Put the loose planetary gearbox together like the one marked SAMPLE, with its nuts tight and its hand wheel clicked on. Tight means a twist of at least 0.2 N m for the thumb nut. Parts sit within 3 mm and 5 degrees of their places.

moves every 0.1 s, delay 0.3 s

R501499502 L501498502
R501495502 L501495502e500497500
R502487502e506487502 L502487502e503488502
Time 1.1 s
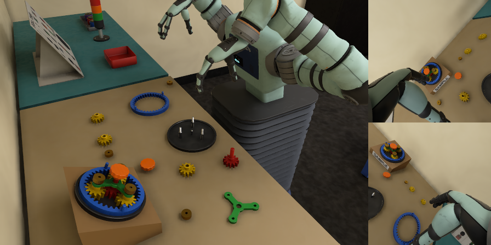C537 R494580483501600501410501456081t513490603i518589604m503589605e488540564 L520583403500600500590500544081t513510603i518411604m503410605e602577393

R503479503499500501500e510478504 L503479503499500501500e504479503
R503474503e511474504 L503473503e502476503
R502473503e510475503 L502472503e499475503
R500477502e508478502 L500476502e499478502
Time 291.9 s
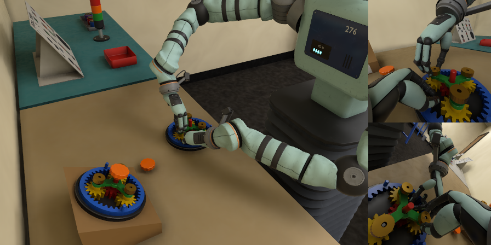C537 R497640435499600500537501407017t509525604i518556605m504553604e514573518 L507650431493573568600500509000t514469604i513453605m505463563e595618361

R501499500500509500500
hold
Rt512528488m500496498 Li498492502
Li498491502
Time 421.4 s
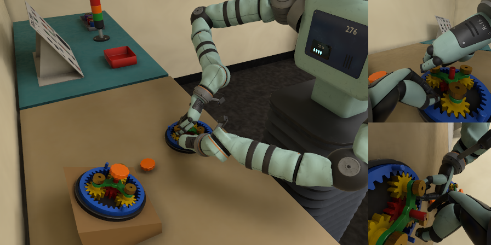C537 R497640434433574507490500400026t512513604i513566605m505536561e517580523 L506651427511573568599500484000t517467604i515458604m505463560e587609358

R499500502500477500500t500505500i500495500
R500500501t500510500i500490500
R500500500500497499500t500502500i500497500
R500500500t501512498i501489498m500500498
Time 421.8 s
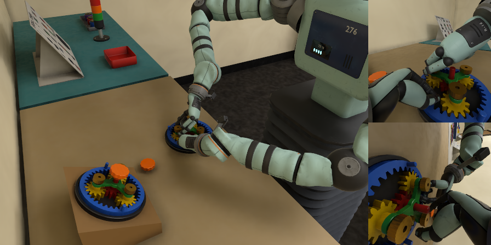C537 R497640434434574487520500402025t512513604i513566605m505536562e518573528 L506651427511573568599500484000t517467604i515458604m505463560e587609358

R500500500500503500500t500502500i500498500m500501500
R499499498500511500500t500498501i500497501
R500499497500517500500t501507499i501493499e499512493
R501499497500518500500t502521493i503480493m500500497
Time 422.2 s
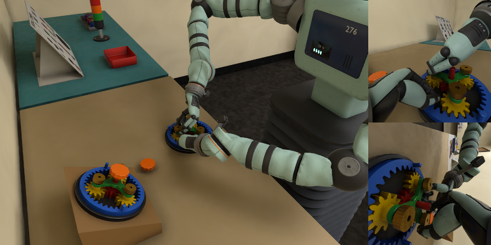C537 R497641434436574480530500405012t513521604i513556604m505536561e518572528 L506651427511573568599500484000t517467604i515458604m505463560e587609358

R501499498501518500500t504532486i505472486m500500497
R501499498500518500500
R501499498500515500500t505531486i505471486m500500497
hold
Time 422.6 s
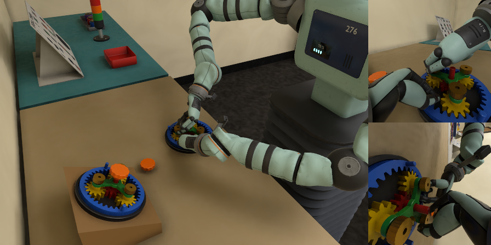C537 R496641434433574496506500400011t512522604i514554605m506537561e517577525 L506651427511573568599500484000t517467604i515458603m505463560e587609358

Ri505472487m500500497
R501498500500501501500t507530487i505474488m500500497
Rt506528489i504476490
R501499500t506526490i504477491m500500498
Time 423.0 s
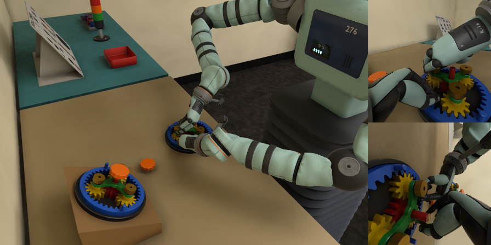C537 R497641434434574507490500401010t510523604i513553604m506537557e518581522 L506651427511573568599500484000t517467604i515458603m505463560e587609358

Rt503515496i502487496
R501498500t501502500i501499500m500500501
Rt500499500i500501500
R500498500t500499500i500501500
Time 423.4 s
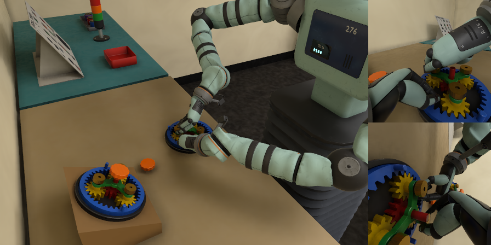C537 R497641434433574507489500401011t510522604i513554605m506537554e518582522 L506651427511573568599500484000t517467604i515458603m505463560e587609358

Rt500499500i500501500
Rt500498500i500502500
Rt501491499i500509500m500500502
Rt502492500i500510500m500500505
Rt502495500i500507500
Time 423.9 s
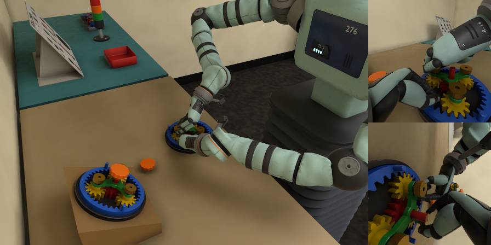C537 R497641434433574508489500401015t510520604i513557605m506537555e518582522 L506651427511573568599500484000t517467604i515458604m505463560e587609358

Ri500502500m500500504
R500499500500496500500t501500500
R500499502500484499500m500500502
R499499503500472499500
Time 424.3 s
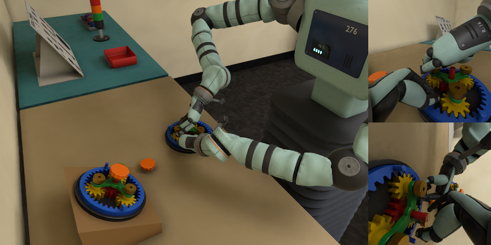C537 R497641434433574508489500401026t512513604i513566605m506537560e518582522 L506651427511573568599500484000t517467604i515458604m505463560e587609358

R499498504500466500500
R499499503500468500500t501504500i500497500
R498499501500482499500t501509500i500491500
R498500500500494499500t500512500i500489500
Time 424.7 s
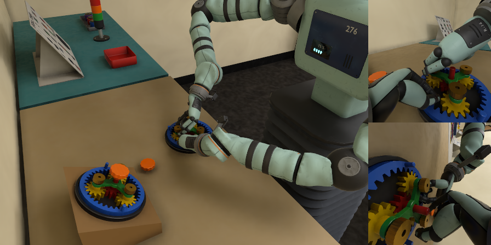C537 R497641434434574488518501402026t512513604i513566605m506537562e518576526 L506651427511573568599500484000t517467604i515458603m505463560e587609358

Rt500501500i500498500
R500499500500502499500t500509498i501492498m500500499
R501498499500511500500t502520493i503481493m500500497
R501498498500519500500t504533486i505470486e502516498
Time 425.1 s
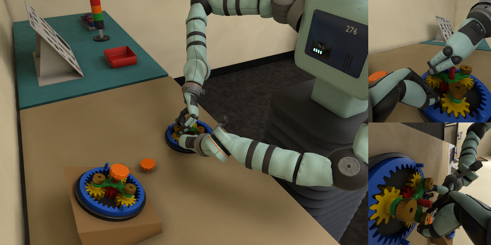C537 R497641434438574473540501409014t513521605i513557605m506537562e517568528 L506651427511573568599500484000t517467604i515458604m505463560e587609358

R501498498500522500500i505471486m500500497
R501498498500523500500t506532486i505471486m500500497
R502498498500523500500
R502498498500521501500m500500497
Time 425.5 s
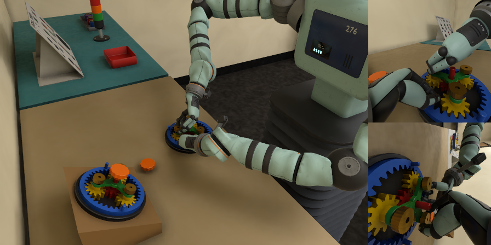C537 R496641434435574486522500402010t511523604i513555604m506537560e518572528 L505651427511573568599500484000t517467604i515458603m505463560e587609358

R502498499500513501500i505472487
hold
Rt508532485m500500498
hold
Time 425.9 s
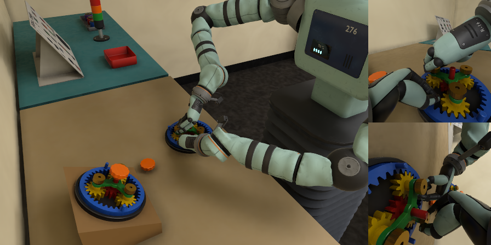C537 R496641434434575507490500400010t510523604i513554604m506537556e518582523 L506651427511573568599500484000t517467604i515458603m505463560e587609358

Rt506523492i502480492
Rt501507498i500494498m500500501
Rt500499500i501500500
Rt500499500i501501500
Rt501498500i501501500
Rt500498500i500501500
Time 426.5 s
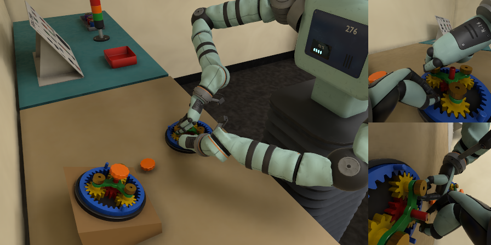C537 R497641434434574507490500401012t509522604i513556604m506537555e518582523 L506651427511573568599500484000t517467604i515458603m505463560e587609358

Rt501492500i500506501m500500502
Rt502492500i499511501m500499504
Ri499509500m500500505
Rt502497500i499503500m499500504
R500499500500499500500t501499500m499500503
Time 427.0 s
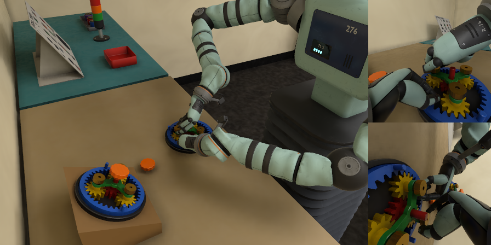C537 R497641434433574507489500401017t510519604i514559605m506537556e518582523 L506651427511573568599500484000t517467604i515458603m505463560e587609358

R500499501500488500500
R499498501501475500500i500499500e498472513
R499498503501468500500m500500501
R499499504500467499500t501502500i500498500
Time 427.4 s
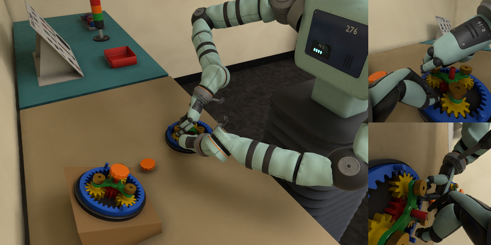C537 R497641434433574507490500401026t512513604i513566605m505537561e518582523 L506651427511573568599500484000t517467604i515458603m505463560e587609358

R499500503500477499500t501508500i500493500
Rt501512500i500488500
Rt500508500i500491500
Rt500506499i501493498m500500499
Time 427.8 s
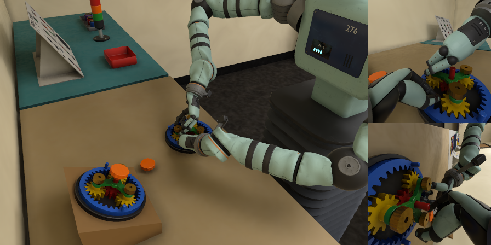C537 R497640435437574476536501407024t512514604i513565605m505536562e517568528 L506651427511573568599500484000t517467604i515458603m505463560e587609358

R501499499500508500500t501517495i502483494m500500498
R501499498500517500500t503529488i505472487m500500497
R501499497500521500500t504531486i505470485
R500499497500523500500t506533485i506470485m500500497e500520492
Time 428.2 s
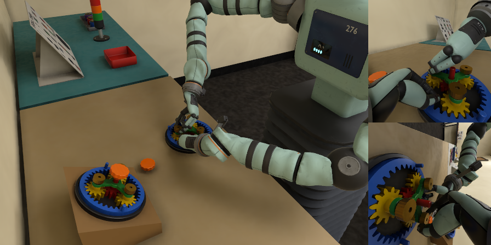C537 R497640435438574475538501408012t513522604i513556605m505536562e518569528 L506651427511573568599500484000t517467604i515458603m505463560e587609358

R501499498500523500500
R502499498500523501500i505471486m500500497
R502499498500516501500
hold
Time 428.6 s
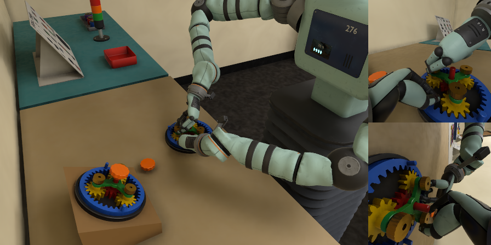C537 R496641434434574493512501401010t510523604i514554604m505536559e518575526 L506651427511573568599500484000t517467604i515458603m505463560e587609358

R501499500t509533485i505472487m500500498
Rt509531486i504473488m500500498
Rt508527489i504477490
R501498500t503512497i501490497m500500501
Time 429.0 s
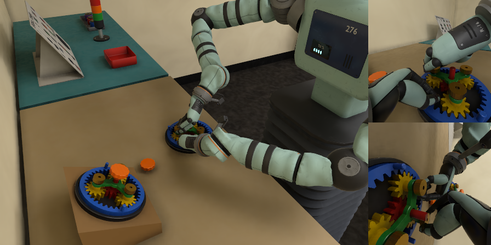C537 R496641434433574507490500401010t509523604i513554604m505536556e518582523 L506651427511573568599500484000t517467604i515458603m505463560e587609358

Rt499500500i500500499
R500498499500501500500t500499500i501501500
Rt500498500i500501500
Rt500498499i500502500
Rt501496499i500504500
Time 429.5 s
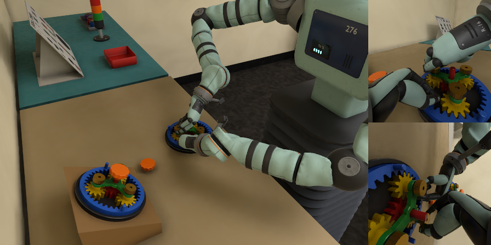C537 R497640434433574508489500401013t509521604i513555604m505536556e518582523 L506651427511573568599500484000t517467604i515458603m505463560e587609358

Rt502491500i500510501m500500503
Rt503494501i500508501m500500505
Rm500500505
R500499501500493500500
R500499503500480500500i499500500m500500502
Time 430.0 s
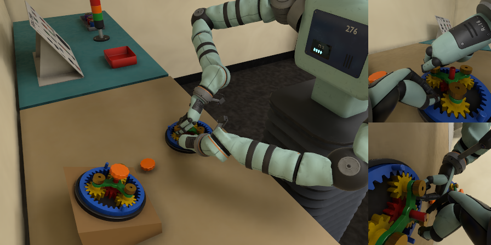C537 R497640434433574508489500401023t510514604i513563605m505536557e518582523 L506651427511573568599500484000t517467604i515458603m505463560e587609358

R499499504500470500500t501501500
R499500504500466499500
R499500503500472499500
R499499502500486499500
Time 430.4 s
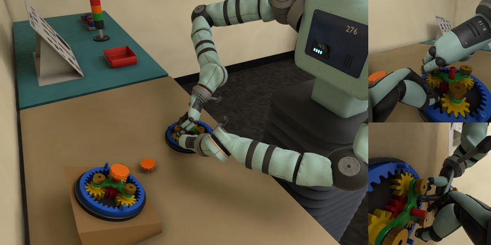C537 R497640434433574495509501400026t512513605i513565605m505536562e518575527 L506651427511573568599500484000t517467604i515458603m505463560e587609358

hold
hold
Rt500503500i500497500
Rt500508500i500492500
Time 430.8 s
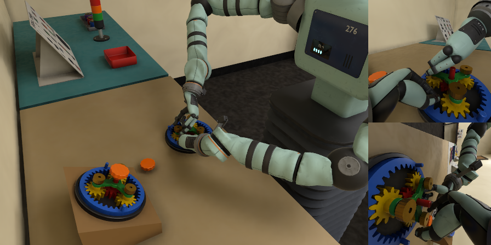C537 R497640435438574474539501408025t513513605i512565605m505536562e518568529 L505651427511573568599500484000t517467604i515458603m505463560e587609358

R499499500500499500500t500507500
R500499500500501500500t501510498i501491498m500500499
R501500499500508500500t500501500i500498500m500500501
R501500497500515500500t500503500i500501500m500500501
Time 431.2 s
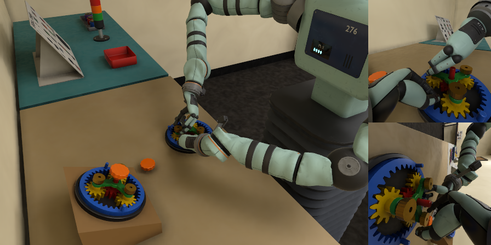C537 R497640435439574474540500408018t513518605i512560605m505536562e517568529 L506651427511573568599500484000t517467604i515458603m505463560e587609358

R501499497500517500500t500508498i501491498m500501500e501515496
R501499498500518500500t502522493i503478493m500500498
R502499497500518500500t504532486i505469486m500500497
R501499497500518501500m500500497
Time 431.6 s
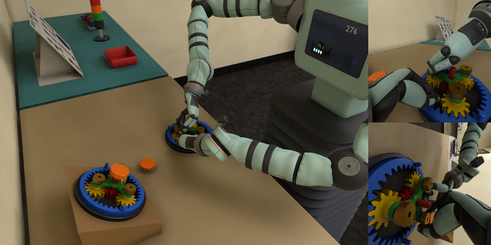C537 R497641434435575483526500403014t512521605i513558605m505536562e518573528 L506651427511573568599500484000t517467604i515458603m505463560e587609358

R501499498500517501500t505533485i506470485m500500497
R502499498500514500500m500500497
R501499499500510500500
R500499500501506500500t507532486i505472487m500500497
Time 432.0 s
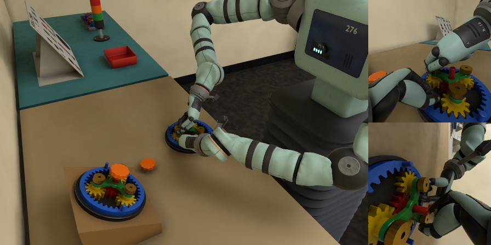C537 R496641434433574501499500400010t511523604i514554605m505537559e518581525 L506651427511573568599500484000t517467604i515458603m505463560e587609358

R500499500501503500500t508530487i505474488
Rt508529488i504475490m500500498
R500499501500501501500t508528489i504477491m500501498
Rt508527489
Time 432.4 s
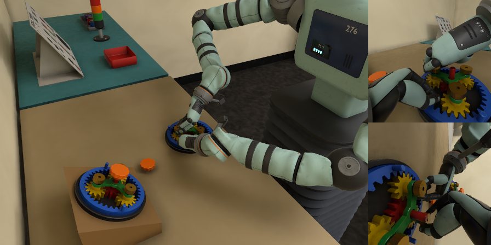C537 R497641434434575509487501401010t509523604i513554604m505537556e519584522 L506651427511573568599500484000t517467604i515458603m505463560e587609358

Rt508526490i504478491
R500499500t506519494i503484495
Rt502507499i501494499
R501498500t500499500i500501500
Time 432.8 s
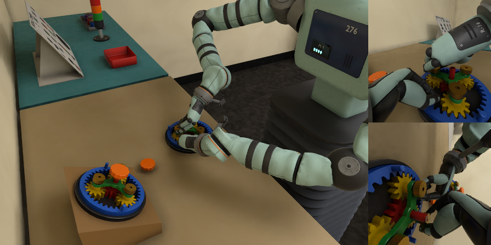C537 R497641434434574510486500401011t510523604i513554605m505537553e519584523 L506651427511573568599500484000t517467604i515458603m505463560e587609358

Rt500499500i499501500
Rt500499500i499501500
Rt500498500i500502500
Rt501493500i500505500m500499502
Rt502491500i501511500m500499505
Rt502494500i500508500m500500505
Rt502497500i500503500m500500505
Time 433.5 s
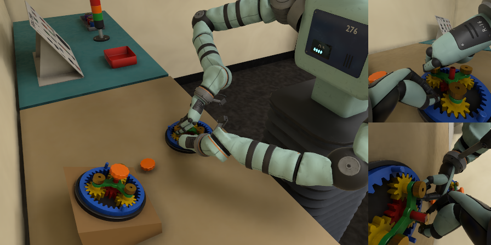C537 R497640434434574510485500401015t510520605i512558605m505537553e519584522 L506651427511573568599500484000t517467604i515458603m505463560e587609358

Rm500500504
R500496500t501500500m500500503
R500490500m500500502e496491500
R501482500
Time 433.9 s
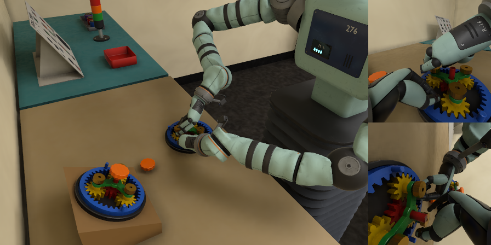C537 R497640434434574510485500401026t512513605i513566605m505537559e519584522 L506651427511573568599500484000t517467604i515458603m505463560e587609358

R502475501m500500501
R502477503499505492500
R501486507497512482500
R501492508494516477500
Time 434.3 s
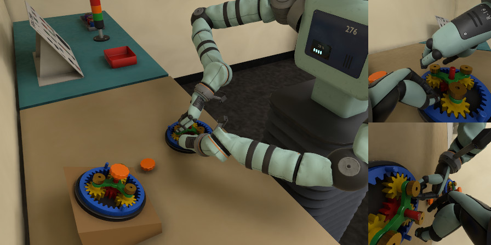C537 R497635434434574510485500401026t512513605i513565605m505536562e517579523 L505651427511573568599500484000t517467604i515458603m505463560e587609358

R501492509493517476500
R501494509492516476500
R501495509490516477500
R501496510488517478500
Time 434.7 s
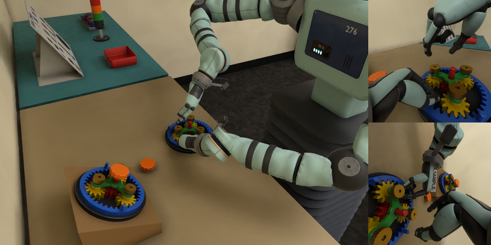C537 R499630437458590514468500405026t513513605i513565605m505537562e517573526 L506651427511573568599500484000t517467604i515458603m505463560e587609358

R501498511487517479500
R501499511486516480500
R502500512485516480500
R503501512483517482500
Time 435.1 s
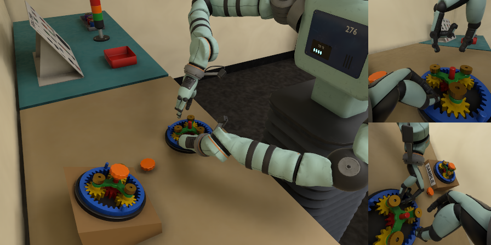C537 R500628441490599507447501415026t513513605i513565605m505537562e519569531 L506651427511573568599500484000t517467604i515458603m505463560e587609358

R503502511482517483500
R503504511481516484500
R503506512480516485500
R504506512479517487500
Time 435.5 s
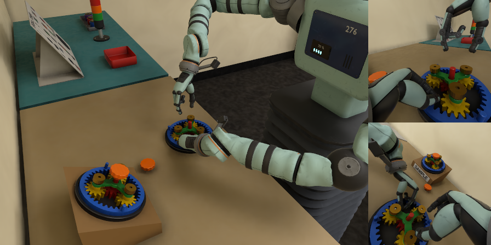C537 R502629446521595478425501433026t513513605i513565605m505537562e527568542 L506651427511573568599500484000t517467604i515458604m505463560e587609358

R505506511479517488500
R505510507485511492500
R503516501493504497500
R501518497
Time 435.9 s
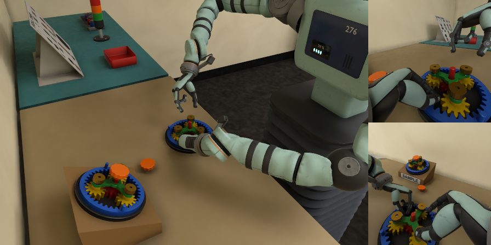C537 R504631451530577444411501454026t513513605i513565605m505537562e537572551 L506651427511573568599500484000t517467604i515458604m505463560e587609358

R501517496
R501513497
R501508497
R500504498
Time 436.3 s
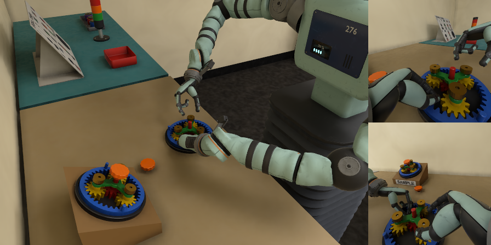C537 R505637452530569434408501460026t513513605i513565605m505537562e540579552 L506651427511573568599500484000t517467604i515458604m505463560e587609358

hold
hold
hold
hold
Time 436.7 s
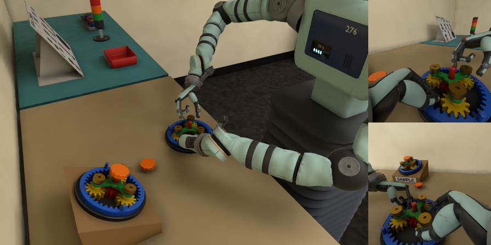C537 R505641451530569434408501460026t513513605i513565605m505537562e540583551 L506651427511573568599500484000t517467604i515458604m505463560e587609358

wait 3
R500498499500501501500t500504500i500496500
Rt500510500i500491500
R500498499t500504500i500497500
R500498499500501500500t501515497i502486497m500500498
R501499499500508500500t500503500i500496500m499500500
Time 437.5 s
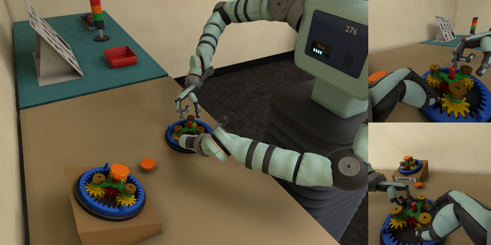C537 R505641451528570434408501461023t513515605i513563605m505537562e541584551 L506651427511573568599500484000t517467604i515458604m505463560e587609358

R502500499500516500500t500499500i500497500m500500501
R502499500500520500500t501510498i501492498m501500500e536543499
R502499499500520501500t503524492i503479492m500500497
R502499498500520501500t504533485i505470485
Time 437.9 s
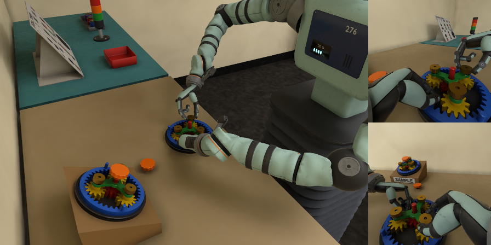C537 R505641450523570432405501468013t512521604i513556605m505536562e548593552 L505651427511573568599500484000t517467604i515458604m505463560e587609358

R502499499500519500500m500500497 L503509500
R500499500500512500500t504525490i504475489m500500497
R499499501 L502509500
Rt506528488i504472487m500500497
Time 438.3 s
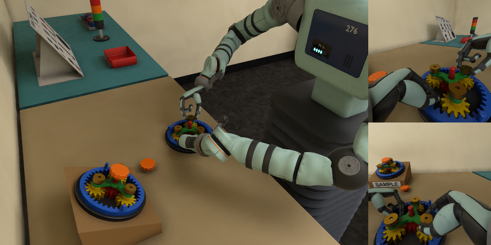C537 R506641450502570428400500498009t511525604i514555605m505536559e562610547 L506651427511573568599500484000t517467604i515457604m505463560e587609358

R499499502500501500500t507531486i506470485
Rt507530487i505471486m500500498
R499499501t507529487m500500498
Rt505522492i503478491
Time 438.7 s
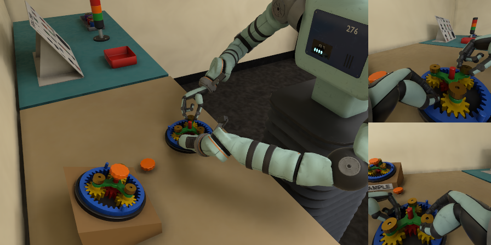C537 R506641450497570428400500504009t510524604i513555605m505537557e564612546 L506651427511573568599500484000t517467604i515457604m505463561e587609358

R499498502t502508498i501492498m500500501
Rt500499500i499500500
Rt500499500i499501500
R499498500t500499500i499501500
Rt500499500i500502500
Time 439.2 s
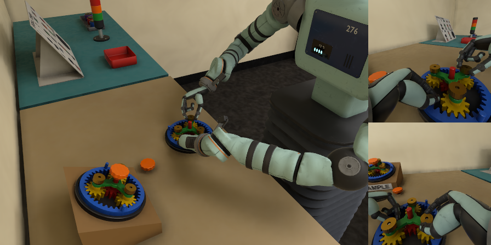C537 R506641450497570428400501505010t511524604i515556605m505537555e564612546 L506651427511573568599500484000t517467604i515457604m505463561e587609358

Rt501494500i500506500m500500501
Rt501490500i499508500m500500504
Rt502492500i499506500m500500505
Rt501496500m500500505
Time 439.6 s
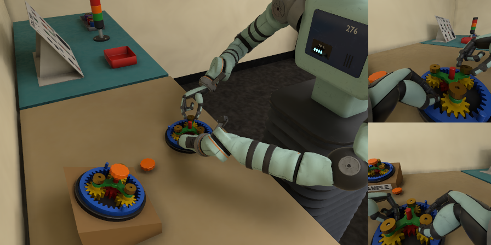C537 R506640451496570428400500505016t511520604i514559605m505537556e564612546 L506651427511573568599500484000t517467604i515457604m505463561e587609358

Rt501500500
R499501500500490500500
R498502500500478500500m500500501
R497502499500471500500
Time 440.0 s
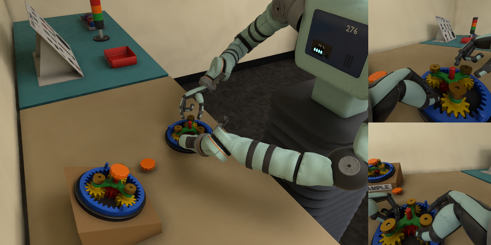C537 R506640451496570428400500505026t512513604i513565605m505536561e564612546 L506651427511573568599500484000t517467604i515457604m505463561e587609358

R497500499500470499500t500501500i500499500
R495498502500479499500t500506500i500493500
R495498503t500512500i500488500
R498499501t500506500i500494499
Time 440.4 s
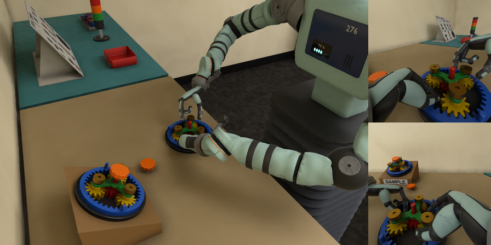C537 R506642450520570431404500472025t513513604i513565605m505536562e552598551 L506651427511573568599500484000t517467604i515457604m505463561e587609358

R500500500t500499500i500498500
R501499499501505500500t501504499i501493498
R502499499501514500500t502518495i503480494m500500498
R503499500500519500500t503530489i505470487m500500497
